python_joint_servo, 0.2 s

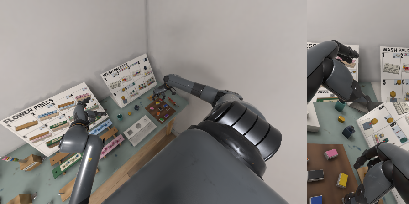R joints 7 58 -19 82 91 -51 -57, 517 -424 858, 1 0 -100, 68 73 1, 37, tips 17 8 124, 26 79 125, 6 44 75, -13 40 67. L joints 2 16 -39 117 -20 -44 82, 548 -8 1073, 42 -64 -65, -91 -29 -30, 96, tips 17 13 122, 29 -106 123, 6 -107 125, -18 -107 121. Torso joints 787. Base. Camera 109 -47 1534, 48 -38 -79, -62 -78 0
right.servo_j([0.130, 1.017, -0.331, 1.425, 1.590, -0.897, -0.991])
right.gripper.move(0.037)
right.move_thumb(0.017, 0.008, 0.124)
right.move_index(0.026, 0.079, 0.125)
right.move_middle(0.006, 0.044, 0.075)
right.move_ring(-0.013, 0.040, 0.067)
left.servo_j([0.032, 0.284, -0.687, 2.044, -0.341, -0.767, 1.438])
left.gripper.move(0.096)
left.move_thumb(0.017, 0.013, 0.122)
left.move_index(0.029, -0.106, 0.123)
left.move_middle(0.006, -0.107, 0.125)
left.move_ring(-0.018, -0.107, 0.121)
torso.move(0.787)
base.move(0.000, 0.000, 0.000)

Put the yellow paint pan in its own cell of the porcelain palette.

right.servo_j([0.130, 1.012, -0.333, 1.417, 1.587, -0.893, -0.998])
right.gripper.move(0.032)
right.move_thumb(0.017, 0.014, 0.123)
right.move_index(0.026, 0.076, 0.125)
right.move_middle(0.006, 0.044, 0.074)
